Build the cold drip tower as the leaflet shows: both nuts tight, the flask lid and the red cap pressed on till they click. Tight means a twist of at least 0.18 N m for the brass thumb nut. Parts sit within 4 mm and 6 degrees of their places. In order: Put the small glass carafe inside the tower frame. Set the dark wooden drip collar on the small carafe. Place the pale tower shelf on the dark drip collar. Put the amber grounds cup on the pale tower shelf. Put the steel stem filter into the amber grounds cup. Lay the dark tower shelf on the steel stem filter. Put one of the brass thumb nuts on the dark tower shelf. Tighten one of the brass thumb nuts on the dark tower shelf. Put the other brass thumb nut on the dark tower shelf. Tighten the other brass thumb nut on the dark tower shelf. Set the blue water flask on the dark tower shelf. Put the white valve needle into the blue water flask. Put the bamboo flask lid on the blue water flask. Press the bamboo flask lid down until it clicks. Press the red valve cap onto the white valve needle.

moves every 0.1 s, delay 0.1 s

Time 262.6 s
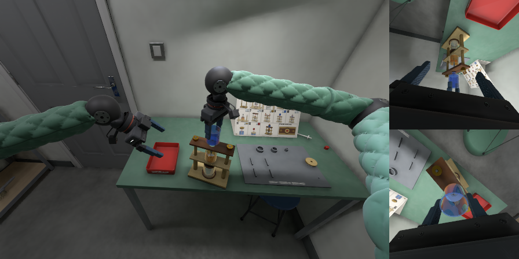C540 R520604363500600500432500427058e643569345 L472602350564575517491485599109e324578288

R500501499
R500501499
R500502499
R501502499
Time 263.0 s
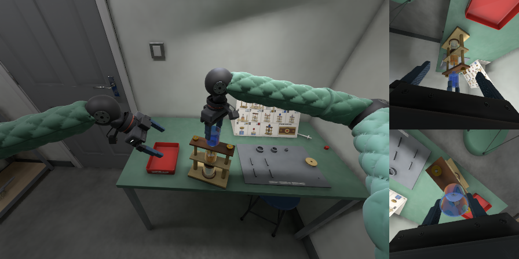C540 R520605363500600500432500427058e643570345 L472602350564575517491485599109e324578288

R501502499
R501502499
R501502499
R500502499
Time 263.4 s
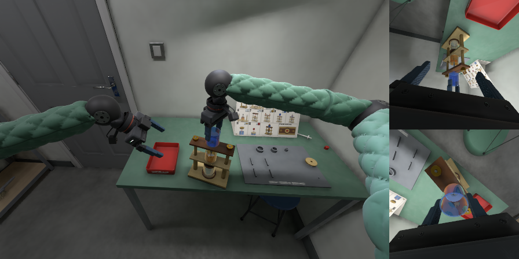C540 R520606364500600500432500427058e643571345 L472602350564575517491485599109e324578288

R500502499
R500502499
R501502499
R501501498
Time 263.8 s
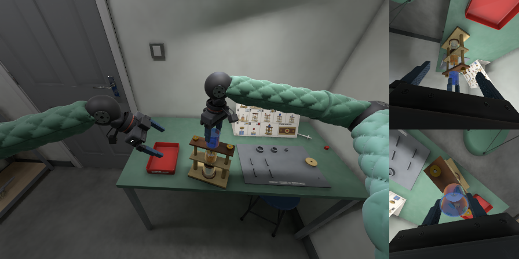C540 R520608364500600500432500427058e643572345 L472602350564575517491485599109e324578288

R501500498
R501500499
R500500499
R500501499
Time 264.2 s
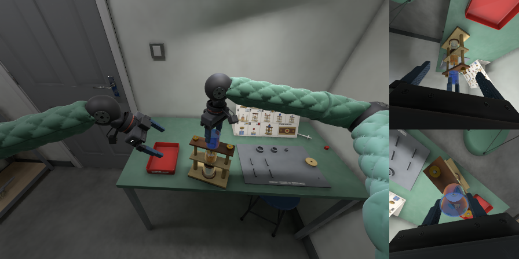C540 R520609363500600500432500427058e643572345 L472602350564575517491485599109e324578288

hold
R501499499
hold
hold
R500499499
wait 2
R500499499500500500518
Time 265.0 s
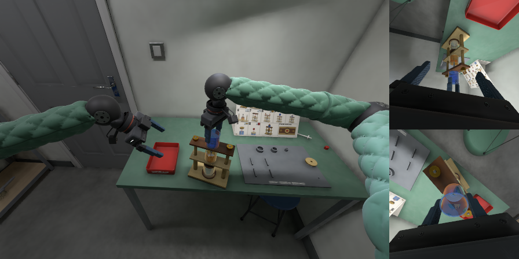C540 R520609363500600500432500427058e643572345 L472602350564575517491485599109e324578288

hold
hold
hold
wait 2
R501494499
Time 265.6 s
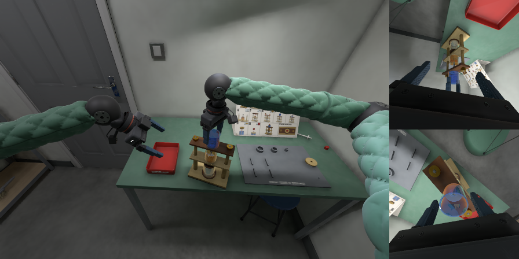C540 R520609363500600500432500427076e643572345 L472602350564575517491485599109e324578288

R501488499
R501479499
R501473499
R506467501
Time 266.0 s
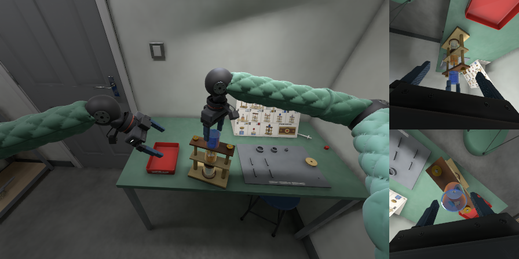C540 R520603363500600500432500427076e643570345 L472602350564575517491485599109e324578288

R514468504500500500495
R528478510
R540492515
R547501518500500500496
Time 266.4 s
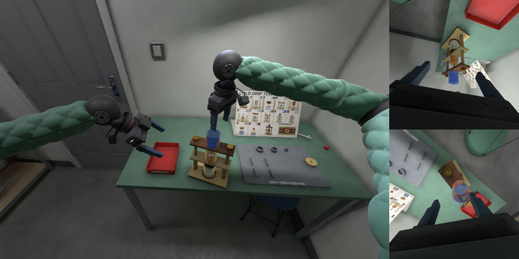C540 R528593367500600500432500427071e647565343 L472602350564575517491485599109e324578288

R547504518e531499471
R546506518501500500496
R546507518
R546508518500500499497
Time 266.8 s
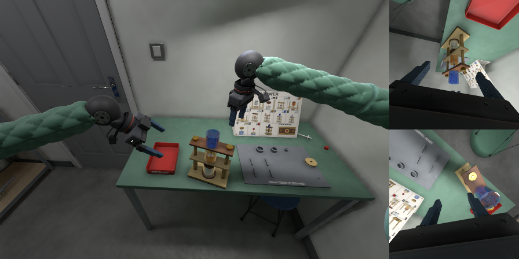C540 R544595374500600500432500427063e660565330 L472602350564575517491485599109e323578288

R546508518500501499495
R545510517500501500497
R546512517500500500497
R544512516
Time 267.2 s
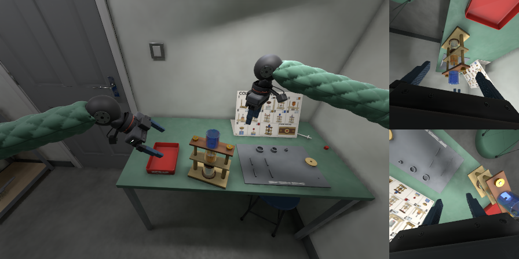C540 R565600382500600500432500427055e670566318 L472602350564575517491485599109e323578288

R545513516501501499497
R545514516e512500480
R543513516e511500482
R544513516500500500500e510500483
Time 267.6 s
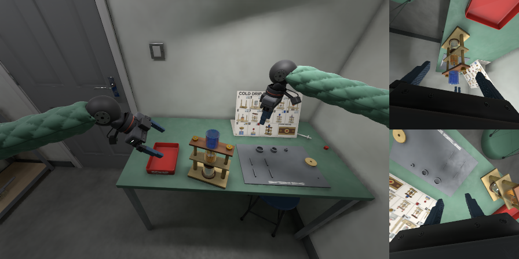C540 R584607390501600500431500427052e677567307 L471603350564575517491485599109e323579288

R544514517500500500496e508502486
R545512517
R543513517501501499497
R543512516
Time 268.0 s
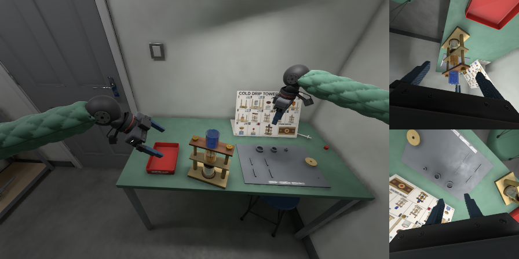C540 R602612397500600500431500427044e681566299 L471602350564575517491485599109e323578288

R544513516
R544512516500500500500
R544512516500500500496
R543513516
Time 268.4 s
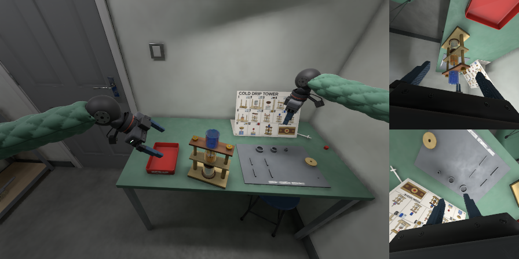C540 R621618404500600500431500428040e684566294 L471602350564575517491485599109e323578288

R544513516501500499497e499502502
R545513516e499502502
R545512516501501500500e498503504
R544512517e496503509
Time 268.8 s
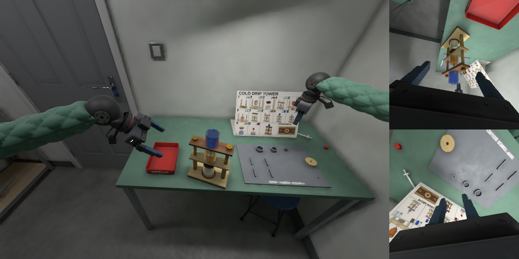C540 R639624412500600500431500428038e685566292 L471602350564575517491485599109e323578288

R544513517500501499496
R544513517
R543514516501500499497
R541514516501500500500
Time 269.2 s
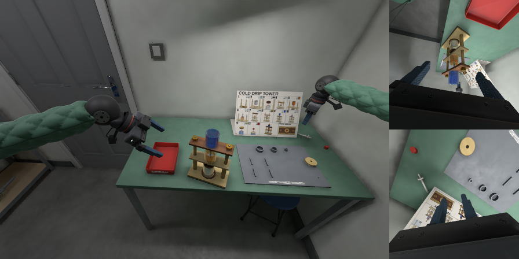C540 R658631419500600500430500429030e684567294 L471602350564575517491485599109e323578288

R538515516
R533516515
R528517514
R523518515
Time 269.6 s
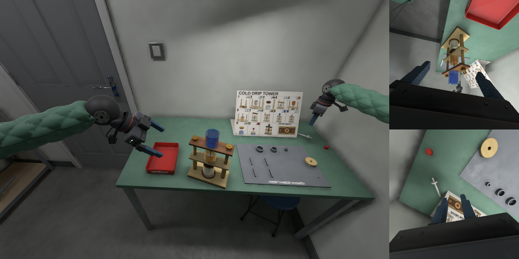C540 R674638426500600500430500429031e681570298 L471602350564575517491485599109e322578288

R521520515
R518523516
R516524515e482511527
R513524514
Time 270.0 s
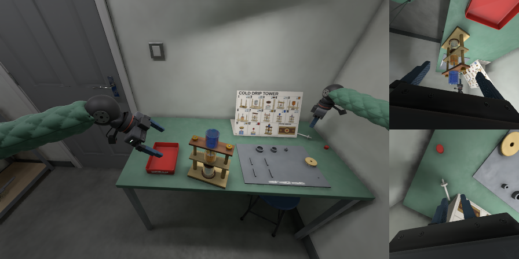C540 R682648432500600500430500429031e677574305 L471602350564575517491485599109e322578287

R511523512
R507522508
R505519505
R503519502
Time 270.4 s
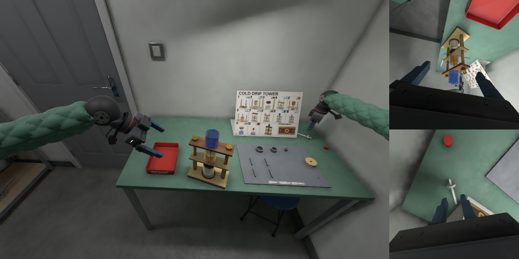C540 R687657437500600500430500429031e672578312 L471602350564575517491485599109e322578287

R502520501
R500518501
R499518500
R499518499
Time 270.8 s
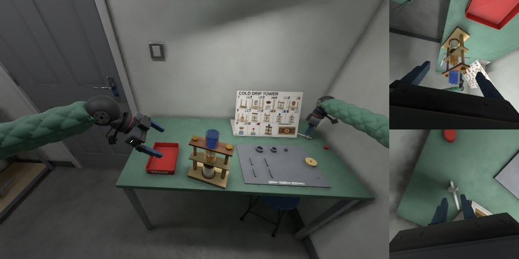C540 R688667438500600500430500429031e669582314 L471602350564575517491485599109e322578287

R499517499
R498513499
R499508498
R499502498
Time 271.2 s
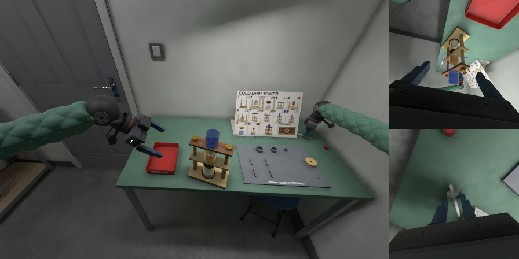C540 R688674438500600500430500429031e667586316 L471602350564575517491485599109e322578287

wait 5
R499497499
hold
R498497499
hold
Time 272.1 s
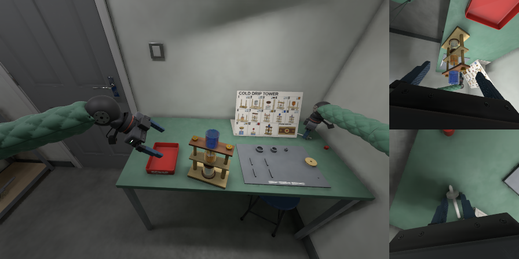C540 R688675438500600500430500429031e667586316 L471602350564575517491485599109e322578287

R499497499
R500498499500500500493
hold
R499499499
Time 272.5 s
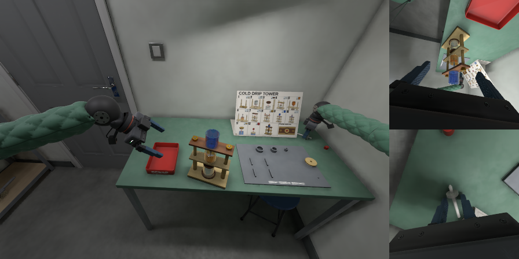C540 R688675438500600500430500429025e667586316 L471602350564575517491485599109e322578287

hold
R498498499500500499493
hold
R499497498500500500494
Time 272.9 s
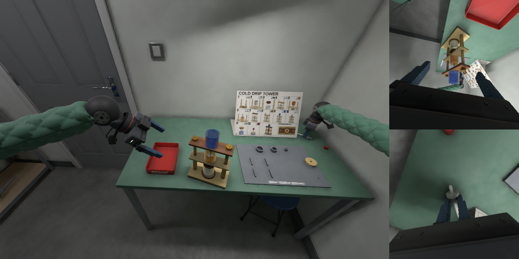C540 R688675438501600500430500429017e667587316 L471602350564575517491485599109e322578287

hold
R500498499500500500497
R499498499
R499498499500500500497
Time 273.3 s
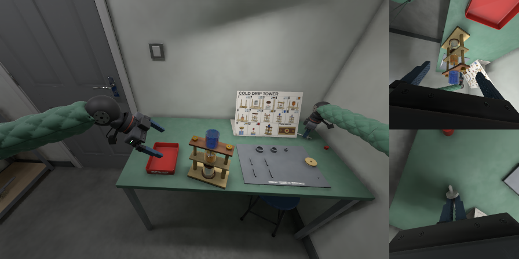C540 R688675438500600500430500429007e667587316 L471602350564575517491485599109e322578287

hold
hold
hold
R500493498e496505505
R501488497
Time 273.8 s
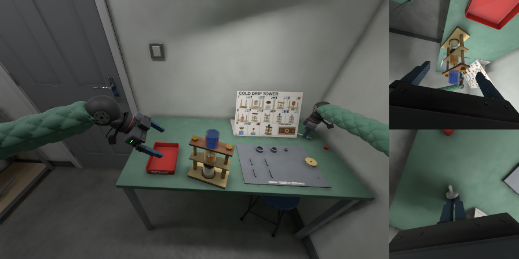C540 R688675438500600500430500429007e667587316 L471602350564575517491485599109e323578287

R503480495
R503473493
R502471491
R500470491
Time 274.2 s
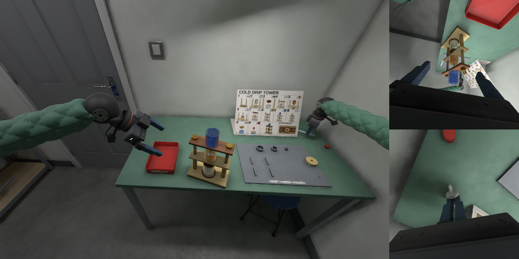C540 R689667437500600500430500429007e670583313 L471600350564575517491485599109e322577287

R494469489
R488469486
R478467482
R472465480
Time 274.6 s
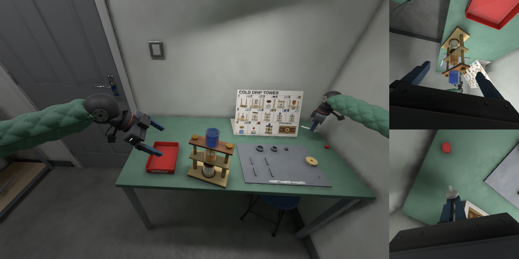C540 R688657433501600500430500429007e675578307 L471600350564575517491485599109e322577288

R469465479
R467465479e508488488
R464467481e506489489
R461469482500500501500e504491494
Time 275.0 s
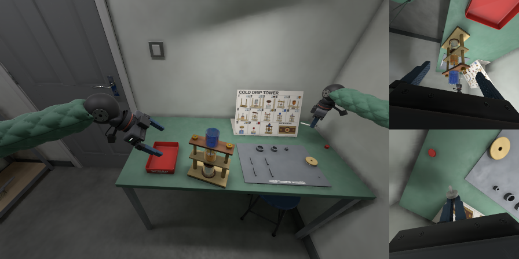C540 R675642425501600500430501429007e681572297 L471600350564575517491485599109e322577288

R457474485501498503500
R455479487502496505500
R451484490503494507500
R449488492504493508500
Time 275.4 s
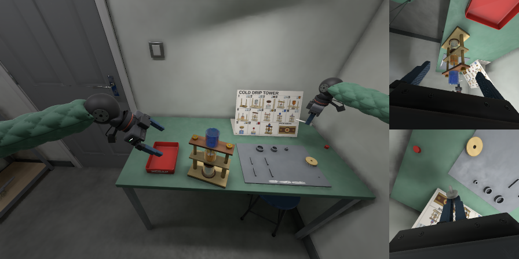C540 R658632419498600502432500427007e684569292 L471601350564575517491485599109e323577288

R449492495504492509500
R447494497504492509500
R447496498504492509500
R446495498505492508500e494503513
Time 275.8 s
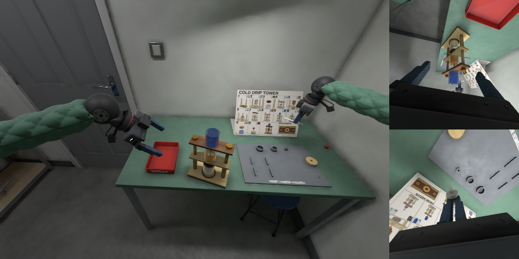C540 R640628417488599506439497421007e685569291 L471601350564575517491485599109e323577288

R446494497505492508500
R447494497504492509500
R446496496504492509500
R448496497504492508500
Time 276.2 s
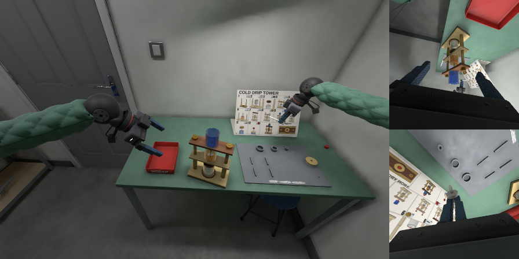C540 R616627416474596511450496413007e683570294 L471601350564575517491485599109e323577288

R447494497505492508500 L500500503
R447494498505492509500 L502502508500500500496
R446495497504492509500e489510519 L504504515
R447495497504493508500e488510520 L504505520
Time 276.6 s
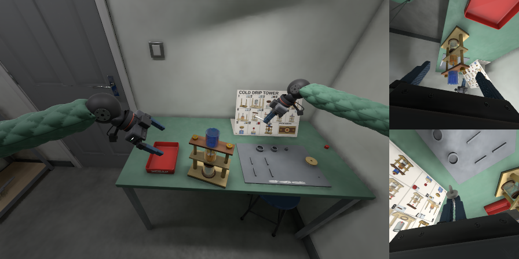C540 R594626415462591513461497408007e681574299 L472601352564575517491485599109e324578289

R448495498505493508500e487512520 L505505523500500500496
R448497497504492509500e485514522 L505506523
R447497496504492509500e484516522 L506506524501500500496
R448498496505492508500e483515523 L506506525
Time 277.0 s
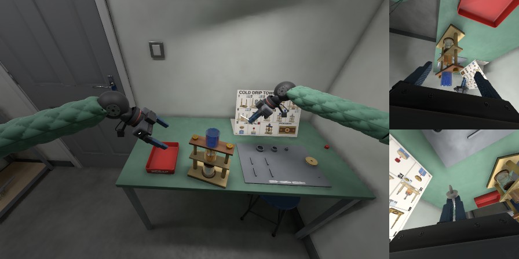C540 R572625414450585513471498404007e677578305 L474604361564575516492486599101e328580295

R447500496505492508500 L506505526500500500496
R449502496504492508500 L506506524
R447503495504492509500 L506506525501500500496
R448505496505493509500 L506506524
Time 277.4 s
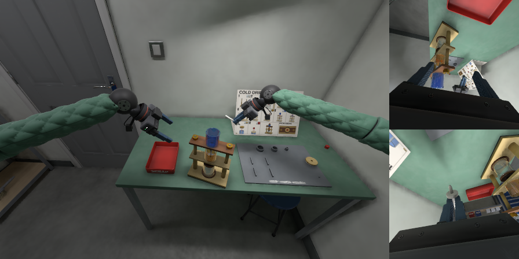C540 R551625413439578512483501402007e671583313 L477607372564575516492486599093e333582302

R448507496505493508500e476522523 L506506525500499499496
R449507496505492508500e474521524 L506507525500499499500
R450507497504492508500e473523523 L506507525500500500496
R451508497504493508500e471526522 L507507524
